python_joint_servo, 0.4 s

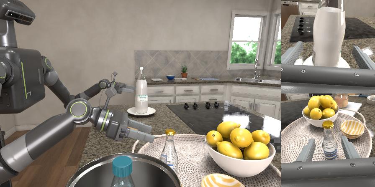R joints 13 46 115 -159 56 30, 616 -413 1083, 94 -8 -34, -9 -100 1, 57. L joints 17 32 110 35 -42 3, 648 301 1082, 95 -25 -17, -26 -97 0, 110. Torso joints 754. Camera 519 -894 1308, 15 97 -21, 99 -15 0
right.servo_j([0.234, 0.809, 2.001, -2.777, 0.974, 0.528])
right.gripper.move(0.057)
left.servo_j([0.292, 0.560, 1.918, 0.611, -0.739, 0.046])
left.gripper.move(0.110)
torso.move(0.754)

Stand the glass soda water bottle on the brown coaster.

right.servo_j([0.235, 0.808, 2.000, -2.777, 0.974, 0.528])
left.servo_j([0.196, 0.678, 2.063, 0.600, -0.739, 0.188])
